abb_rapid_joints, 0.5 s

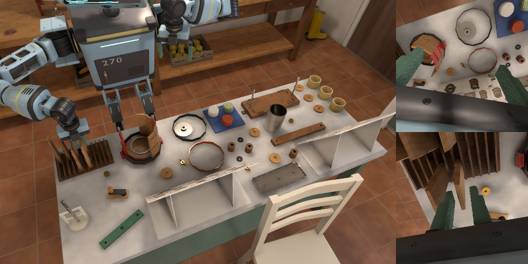R joints 116 56 -101 112 91 -83 53, 454 -279 166, 0 0 -100, -4 100 0, 24. L joints 143 44 -83 113 -56 106 -134, 362 186 429, 0 0 -100, 49 87 0, 110. Torso joints 457. Base. Camera 1258 -109 1094, -57 26 -78, 39 92 3
T_ROB_R: MoveAbsJ [115.9,56.2,-100.6,111.7,90.6,-83.5,52.8], vmax, fine, tool0;
T_ROB_R: g_MoveTo 24.0;
T_ROB_L: MoveAbsJ [142.6,44.0,-83.5,113.3,-56.2,105.9,-134.1], vmax, fine, tool0;
T_ROB_L: g_MoveTo 110.0;
Set_torso [457.0];
Set_base [0.0,0.0,0.0];

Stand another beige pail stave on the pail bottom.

T_ROB_R: MoveAbsJ [116.2,56.7,-100.1,112.1,90.9,-83.7,52.6], vmax, fine, tool0;
T_ROB_R: g_MoveTo 0.0;
